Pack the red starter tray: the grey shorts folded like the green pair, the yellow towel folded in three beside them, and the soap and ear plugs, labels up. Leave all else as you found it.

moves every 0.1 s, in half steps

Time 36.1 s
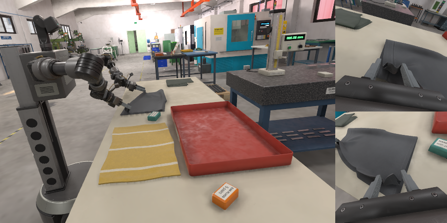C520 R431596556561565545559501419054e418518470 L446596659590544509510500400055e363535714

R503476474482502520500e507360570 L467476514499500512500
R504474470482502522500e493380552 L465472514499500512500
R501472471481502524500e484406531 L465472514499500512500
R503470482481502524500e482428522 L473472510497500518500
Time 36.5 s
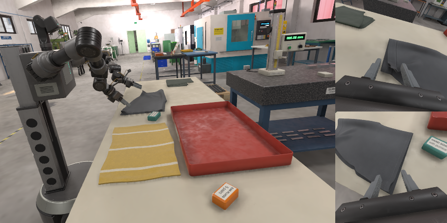C520 R431592551553576538558500419054e417495479 L440591662586550508509500400055e359528718

R510466494484506523500e485438527 L482466499498500524500
R514464502484508523500e488448530 L487462495499500529500e535424468
R515462506484508523500e490458524 L487462493498498531500
R515462506484508523500e493472519 L487464493498498532500
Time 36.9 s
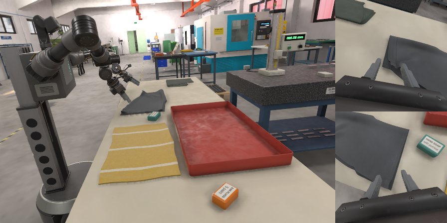C520 R433585550540587527555500416054e414484484 L436584662577563506509500400055e364514713

R515460506486508521500e494476517 L488462491498498531500
R509470504490506516500e498486514 L490470491498500522500
R503486503 L495484495499500512500
hold
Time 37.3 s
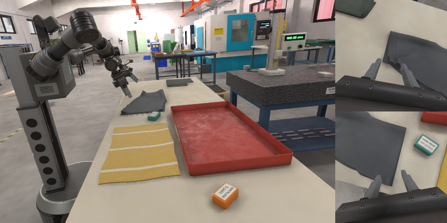C520 R436578551529594517551500414054e413481486 L434577660564576506509500400055e366504709

L500502500
hold
hold
B502500501
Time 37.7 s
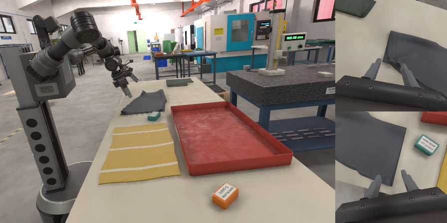C520 R436578551530594517551500414054e413481486 L434578661564577506510500400055e366504709

B511500506
B526500513
R506502502 B541501521
B547501524
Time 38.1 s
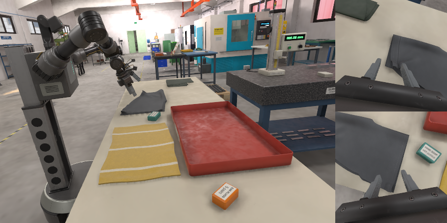C520 R445578558530594519554500416054e425481493 L439577667564576508513500401055e371504714

R507504504 L505506506 B544501522
B532501516
L493492496 B515500508
hold
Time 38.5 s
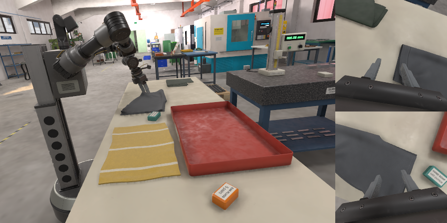C520 R461579570527594520558500418054e443481503 L450579679563577511518500402055e377504721

hold
hold
hold
hold
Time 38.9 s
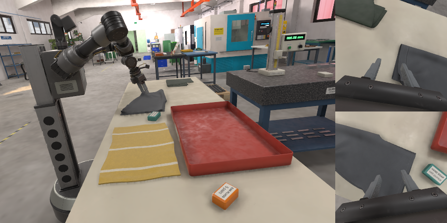C520 R459578568528594520558500418054e442481502 L449577677563577511517500402055e377504720

hold
hold
hold
hold
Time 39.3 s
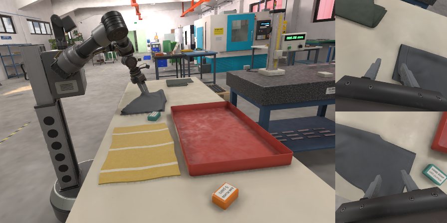C520 R459578568528594520558500418054e442481502 L448577677563577511517500402055e377504720

hold
R520502522499512504505e515516524 L488504462498502512505
R539506541497522508500e525524551 L476506422497504522500
R553510550497528509500 L472508402497504528500
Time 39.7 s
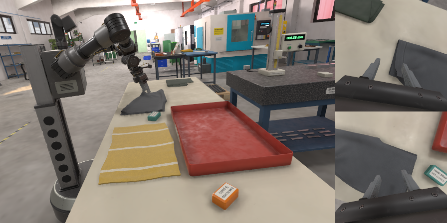C520 R463578573527595517551501414059e445484507 L446578670558581509516500401060e382501715

R553510550497528509500 L474510404496504530500e556448416
R549506553497528509500 L471510405496504530500e553454413
R548506550496528507500 L469506407497504528500e547470419
R550506551496528507500 L469508405497504528500e546486423
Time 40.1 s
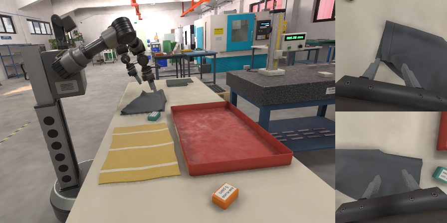C520 R474580583523597509533501405059e448486523 L440580650540592506513501401060e393493698

R549508553497528509500 L472510404496504530500
R550508551497530509500 L474510404496504530500e538488420
R546510550497526508500 L473510406495504528500e531482416
R534516550498516506500 L481516413496504524500e530494419
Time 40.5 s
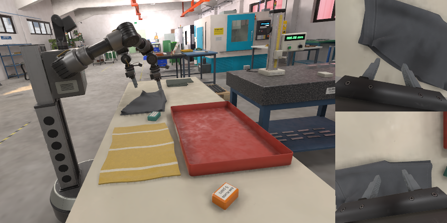C520 R483582593518598503515500401059e448491540 L435582633522597503511501401060e401491681

R521522550498506506500 L491524423498502518500e530514430
R515528549500500506500 L497530429499500516500e529526434
R512530551499500508500 L499530430499500516500
R513528549499500508500 L491530427497500516500
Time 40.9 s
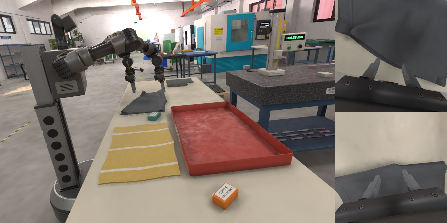C520 R488588604512599501510500400059e447498554 L433588615507600501510501400060e407495666

R512526546500500506500 L482526430497500514500
R507516528 L485516457499500508500
L493506483
hold
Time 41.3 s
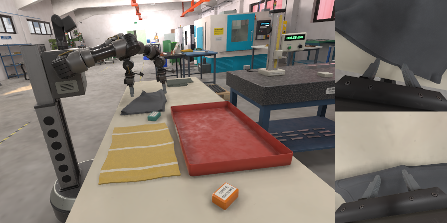C520 R490591611508600501510500400059e445504563 L431592605500600501510501400060e410499657

hold
R497514501499500504500 L502514501
R497530501500500506500 L504528501
R497538501499500508500 L504536501
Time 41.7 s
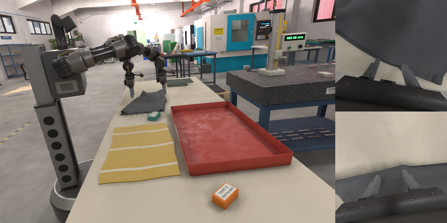C520 R489594611506600501510500400059e445506564 L431595605500600500510500400060e411501657

R496536499499500508500e502540511 L504536501
R486536497499500508500 L504536499
R480536497500500506500 L504532499
R484528499499500504500 L502526501
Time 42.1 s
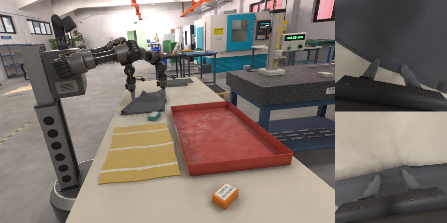C520 R487602610501600500510500400059e446513565 L432602605500600500510500400060e412506656

R494518500 L500518500
R498514499 L498514499
R500514500 L498514499
R500514500 L500514500
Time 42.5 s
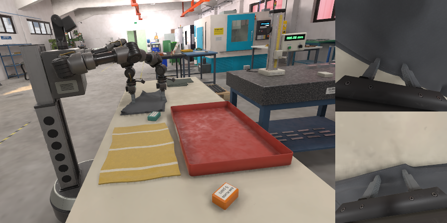C520 R486605610500600500510500400059e446516566 L432605605500600500510500400060e412509656

R500512500 L502514501
R498510499
hold
R500508500
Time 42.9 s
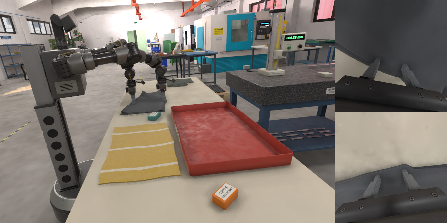C520 R486606610501600500510500400059e446516566 L432607605500600500510500400060e413510656

hold
R500508500501500503495 L500506500499500502495
hold
hold
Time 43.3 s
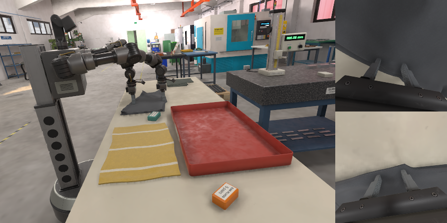C520 R486606610500600500509500400055e446517566 L432607605500600500510500400057e413510656

L501506503500500500497
L501506503500500500490
hold
L500506500502500501509
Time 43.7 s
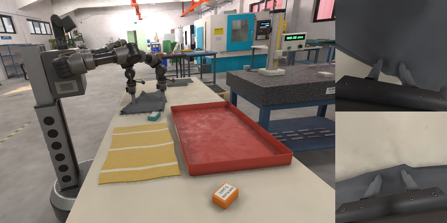C520 R486606610500600500509500400055e446517566 L432607605500600500510500400045e413510657

hold
hold
hold
R500508500500500500495 L500506500499500502495
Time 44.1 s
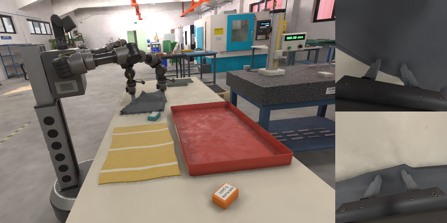C520 R486606610500600500509500400055e446517566 L432607605500600500510500400054e413510656

hold
hold
R499508502501498503497
hold
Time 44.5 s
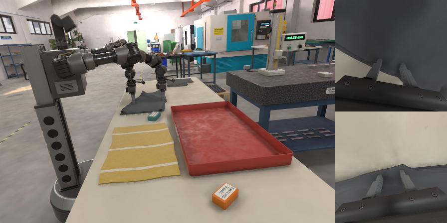C520 R486606610500600499509499400047e446516566 L432607605500600500510500400049e413510656

hold
R500508500502500501497 L499506502500500500495
R500508500502500501497
R500508500500500500497 L501506503500500500497
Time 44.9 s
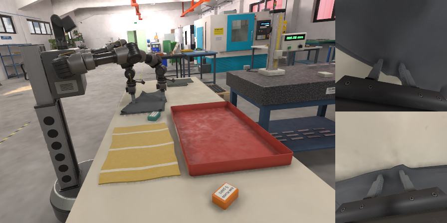C520 R486606610500600500510500400045e446516566 L432607605500600500510500400045e413510656

hold
R501508503501500503496 L499506502501500503496
R501508503501500503500
hold
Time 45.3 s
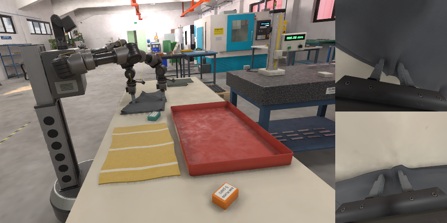C520 R486606610500600500510500400038e446517566 L432607605500600500510500401038e413510656

R500506500 L500506500500500500500
R500508500500500500495 L500506500500500500495
hold
R499506502502500501497 L499506502500500500497
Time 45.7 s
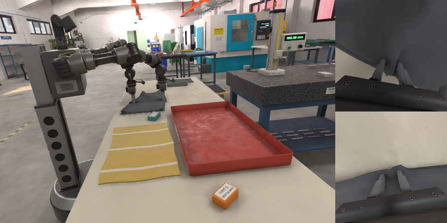C520 R486606610500600499510499400034e446516566 L432607605500600500510500401034e413510656

hold
R500508500500500500497 L501506503499500502496
hold
R502506501499500502497
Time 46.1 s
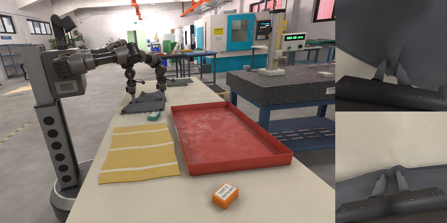C520 R486606610501600500509500400028e446516566 L432607605500600500510500401028e413510657

hold
R499508502502498501496 L500506500502502501494
hold
L500506500500500500500
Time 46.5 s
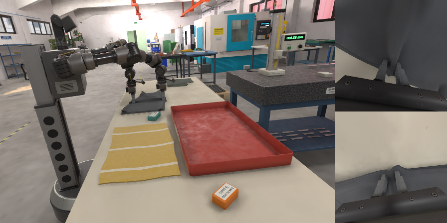C520 R486606610500600500510500401022e446516566 L432606605500600500509500400022e413510656

hold
R500506500499500502494 L500506500499500502495
hold
R502508501 L501506498500500500497
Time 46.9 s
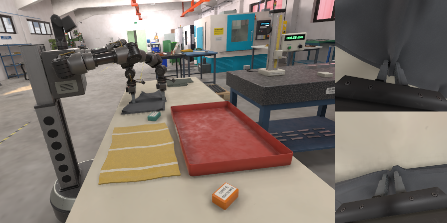C520 R486606610500600500510500401017e446516566 L432606605500600500510500400018e413510656

hold
R500508500500500500494 L500508500500500500495
hold
hold
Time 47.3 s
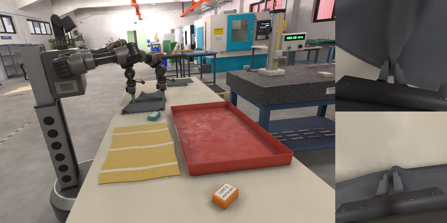C520 R486606610500600500510500400013e446516566 L432606605501600501510501401014e413510656

hold
R500508500499500502495 L500508500499500502494
hold
hold
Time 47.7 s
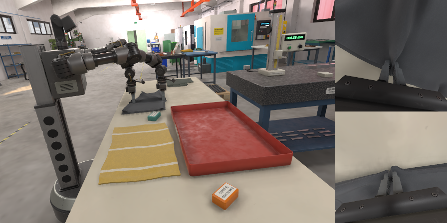C520 R486606610500600500510500400009e446516566 L432606605500600501510501401012e413510656

hold
R502508501502500501495 L500510500497502501494
R502508501500500500495
L501512498499500502495
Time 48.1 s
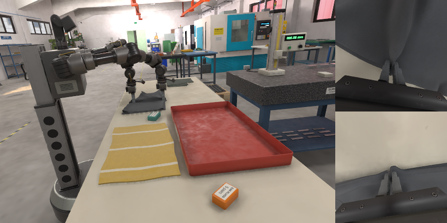C520 R486606610500600500510500400007e446516566 L432606605500600500509500400010e412509656

L501512498500500500495
L501512498500500500495
hold
hold
L501512498497500501500
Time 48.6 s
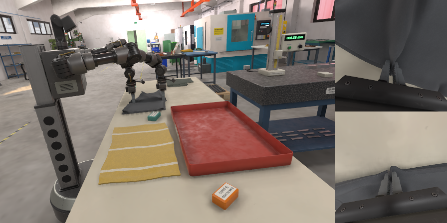C520 R486606610500600500510500400007e446516566 L432606605500600501510501400010e413509656

hold
hold
R502496501 L501500498
R503482499 L499484497
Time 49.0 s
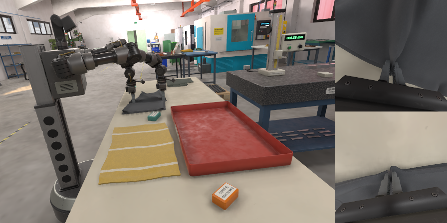C520 R486606610500600500510500400007e446516566 L432605605500600501510501400009e412509656

R503464499 L498466499
R502448501 L498450499e490458503
R499438502 L498440499
R498436499 L498438499
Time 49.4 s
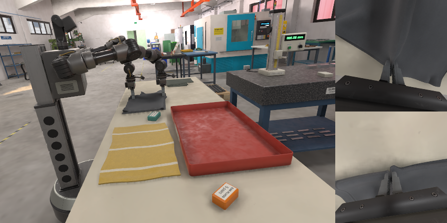C520 R486598610500600500510500400007e445510566 L432598605500600500510500400008e411502657

R500438500 L500438500
R503440499 L499440502
R500442500 L497440501
R500440500 L498442499
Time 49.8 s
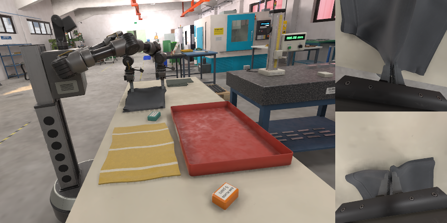C520 R486584610500600500510500400007e444502566 L431584605500600500510500400008e408493658

R500440500 L498440499
R500444500 L498444499e480452495
R500464500 L500464500e486462493
hold
